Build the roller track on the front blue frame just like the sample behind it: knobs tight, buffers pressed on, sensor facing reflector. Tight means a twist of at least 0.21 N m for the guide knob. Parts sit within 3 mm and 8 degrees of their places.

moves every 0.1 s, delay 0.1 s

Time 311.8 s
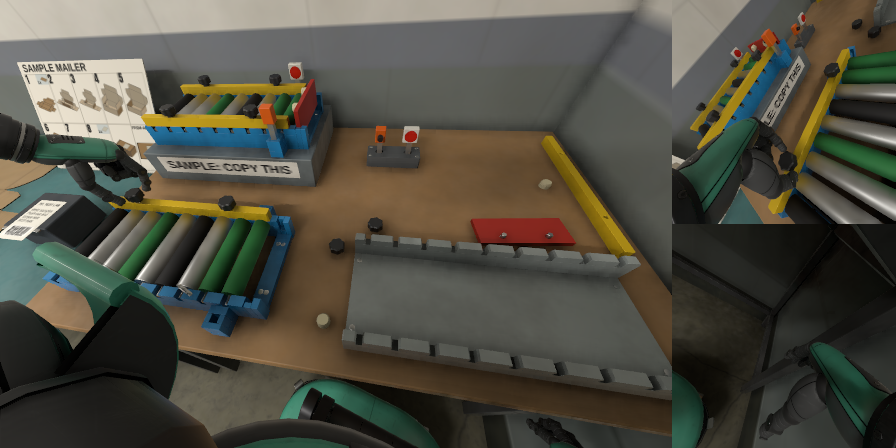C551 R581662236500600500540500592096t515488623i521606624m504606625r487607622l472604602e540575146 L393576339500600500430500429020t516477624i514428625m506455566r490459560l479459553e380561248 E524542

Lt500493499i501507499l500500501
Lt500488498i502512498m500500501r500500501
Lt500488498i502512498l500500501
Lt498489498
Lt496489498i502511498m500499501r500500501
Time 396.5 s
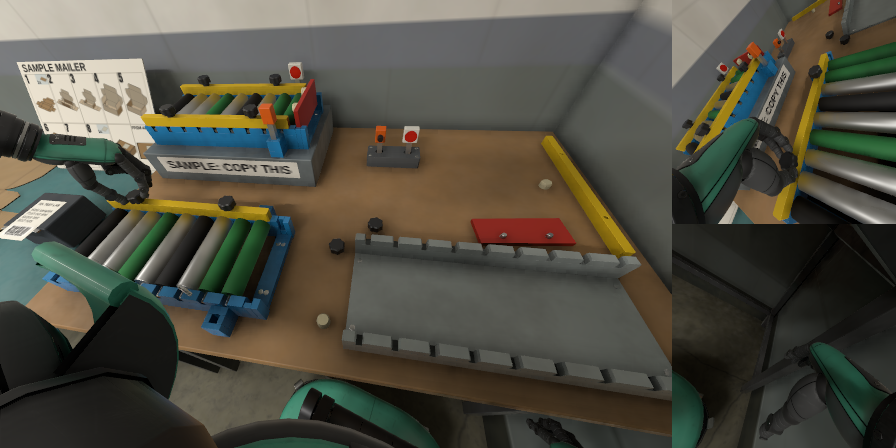C551 R581662236500600500540500592096t515488623i521606624m504606625r487607622l472604602e540575146 L393577339500600501417500444021t517471624i524436626m505435625r490457556l478458551e379560251 E524542

L500499499500503500500t496470488
L500499499500503500500
L501499500500503501500
L501499499500503500500
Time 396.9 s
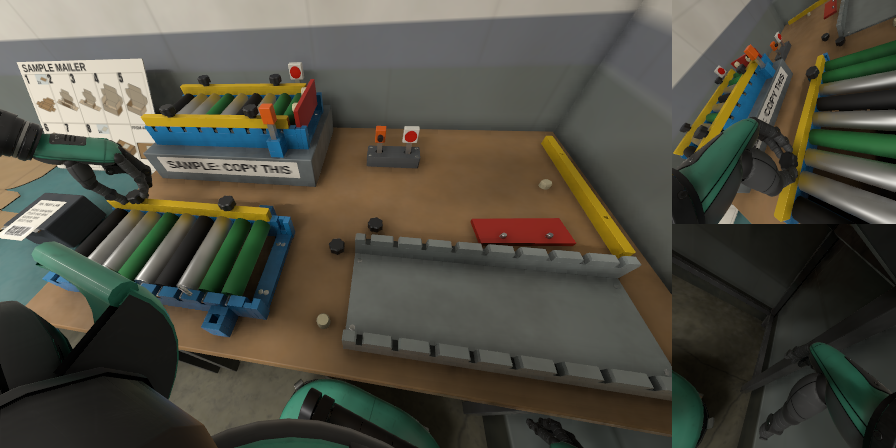C551 R581662236500600500540500592096t515488623i521606624m504606625r487607622l472604602e540575146 L393577339500600501416500446021t517472624i524436625m506435625r490457556l478458551e379559252 E524542

L500499499500503500500
L500499499500503500500
L501499499500503500500
L501499499500503500500t495470488
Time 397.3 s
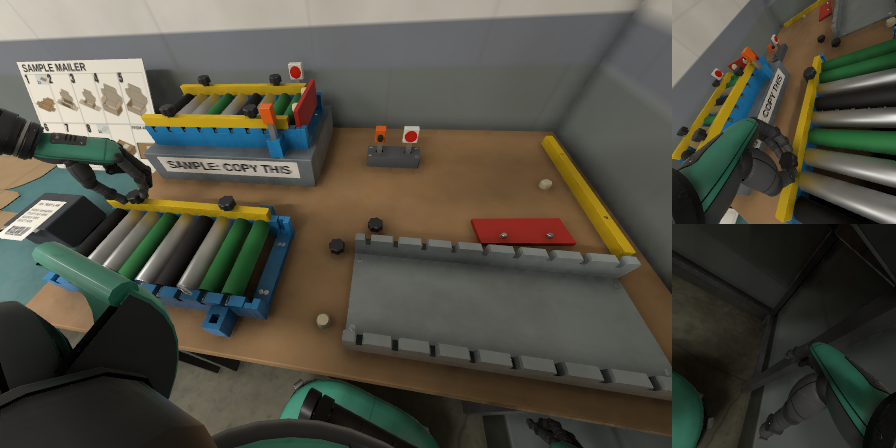C551 R581662236500600500540500592096t515488623i521606624m504606625r487607622l472604602e540575146 L393577339500600501414500449021t517472624i524436625m506435625r490457556l478458551e379559253 E524542

L500499499500503500500
L500499499500504500500
L501499499500506501500
L500499499500506501500
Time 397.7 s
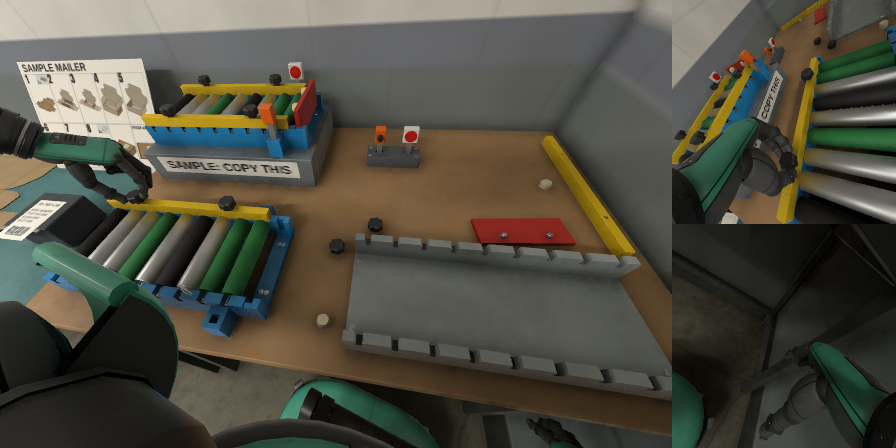C551 R581662236500600500540500592096t515488623i521606624m504606625r487607622l472604602e540575146 L393577339500600501412501453021t516472624i524436625m506435625r490457556l478458551e379558253 E524542

L500499499500505500500
L500499499500504500500
L500499499500503500500
L500499499500503500500
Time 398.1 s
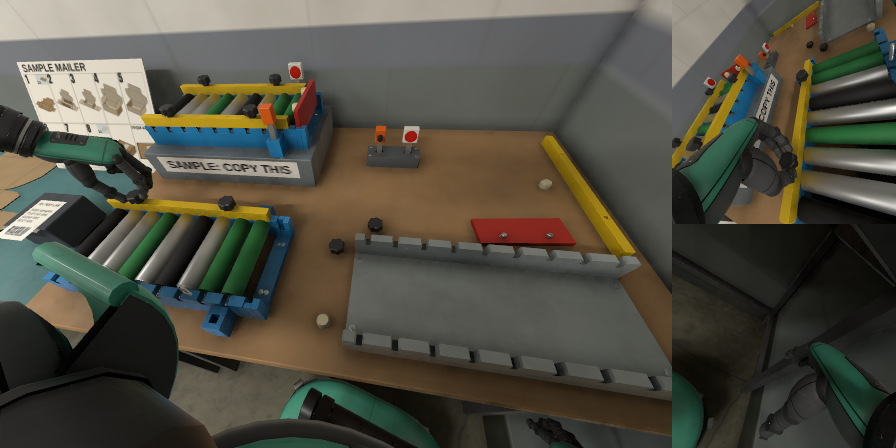C551 R581662236500600500540500592096t515488623i521606624m504606625r487607622l472604602e540575146 L393577339500600501409500459021t515471624i524436625m506436625r490457556l478458551e378557255 E524542

L500499499500503500500
L500499499500503500500
L500499499500503500500
L500499499500504501500
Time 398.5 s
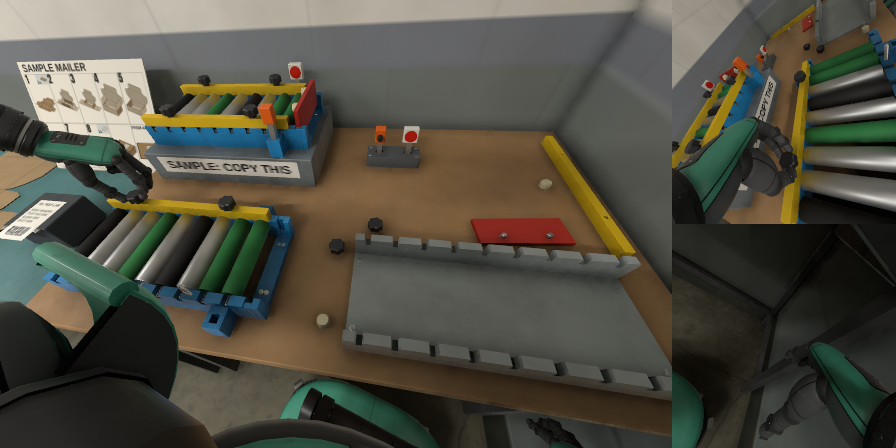C551 R581662236500600500540500592096t515488623i521606624m504606625r487607622l472604602e540575146 L393577339500600501408500461021t516471624i524436625m506436625r490457556l478458551e378557255 E524542

hold
L500499499500500500500
hold
hold
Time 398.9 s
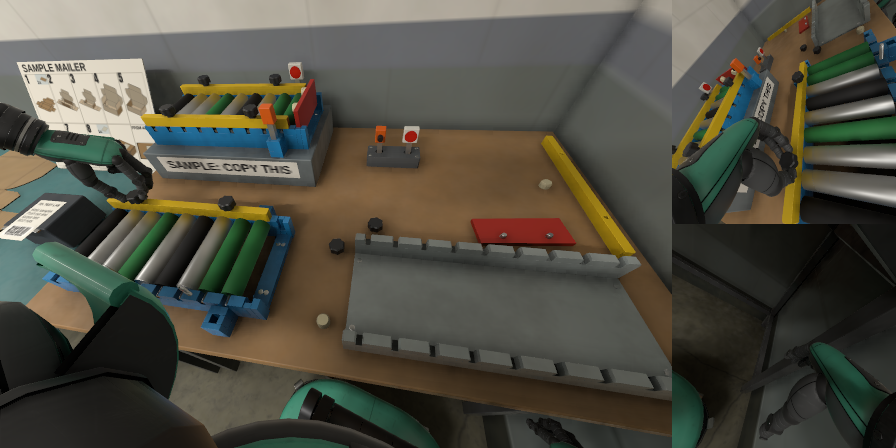C551 R581662236500600500540500592096t515488623i521606624m504606625r487607622l472604602e540575146 L393577339500600501407500463021t515471624i524436625m506436625r490457556l478458551e378556256 E524542

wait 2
Lt498474490i497517494m500512495
Lt498488497i498508498m501505498
Lt500501500i500499500m500499500
hold
Lt499501500i500499500m500499500
L500500500t499501500i500498500m500498500
Lt500503500i500497500m500497500
Lt500509500i500490500m500490500r500502503l501502502
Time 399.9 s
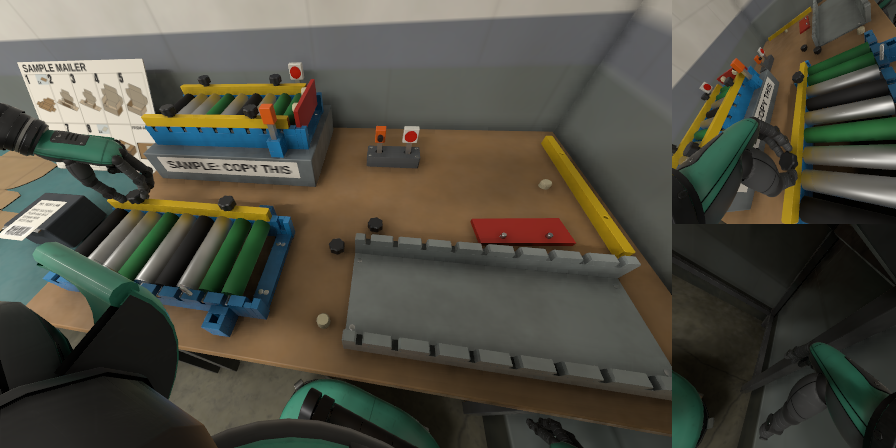C551 R581662236500600500540500592096t515488623i521606624m504606625r487607622l472604602e540575146 L393577339500600501407500463027t515474624i524433626m506432625r490457556l478458551e378556256 E524542

Lt500509500i500490500m500490500r500502506l500501503
Lm501494500r500501504l501502505
Lr500500502l500501503
Lr500500502l501502503
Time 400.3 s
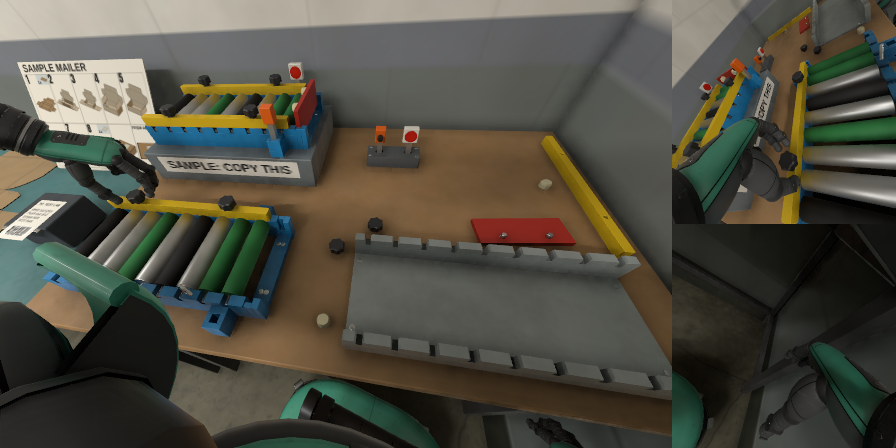C551 R581662236500600500540500592096t515488623i521606624m504606625r487607622l472604602e540575146 L393577339500600501407500463045t515483624i524423626m506423625r490459561l479460555e378556256 E524542

Ll500501503
Lr500500502
Lr500500502
L500495500r500500502l500500501
L500488499r500500502l500500501
L500483499500499500500
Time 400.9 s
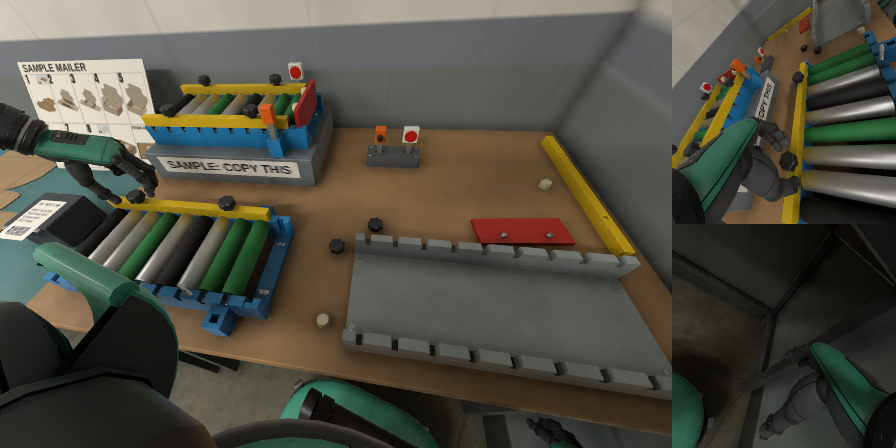C551 R581662236500600500540500592096t515488623i521606624m504606625r487607622l472604602e540575146 L393576339500600501407500463046t515484624i524422626m507423625r490459564l479461559e378556256 E524542

L500480499500498500500r500501501
L500478498500494500500r500501501
L500477497500489500500
L499478495500486500500e501504497
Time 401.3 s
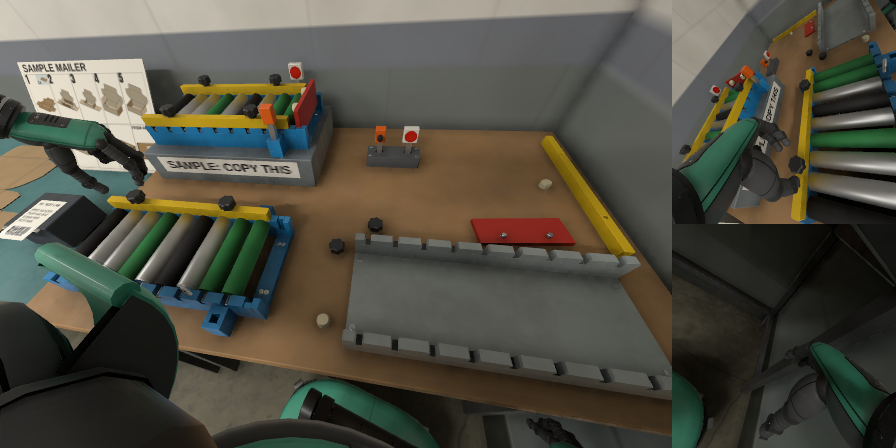C551 R581662236500600500540500592096t515488623i521606624m504606625r487607622l472604602e540575146 L393568338500600501409500459046t515484624i524422626m507423625r490460566l478461559e377554257 E524542

L499480495500485500500
L499481495500485500500
L499482495500486500500
L499482495500486500500
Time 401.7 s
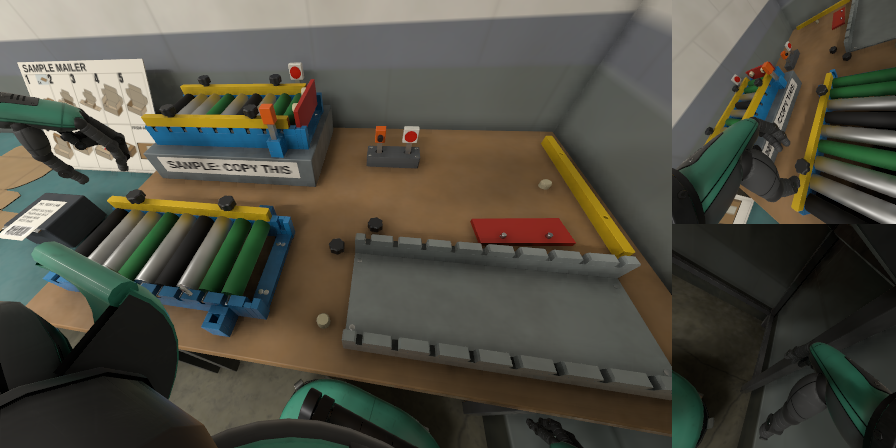C551 R581662236500600500540500592096t515488623i521606624m504606625r487607622l472604602e540575146 L392559336500600501420500440046t515484624i524422626m507423625r490460566l478461559e378555255 E524542

L499482495499486499500
L499483495499487499500
L499484496500488500500
L499488497500491500500
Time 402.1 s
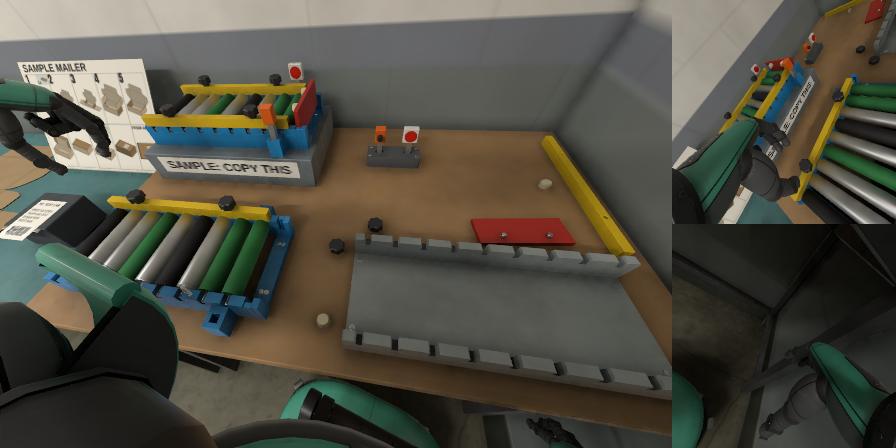C551 R581662236500600500540500592096t515488623i521606624m504606625r487607622l472604602e540575146 L392551334500600500434501425046t515484624i524422626m507423625r490460566l478461559e377555253 E524542

L499492498500494500500
L500495499500496500500
hold
hold
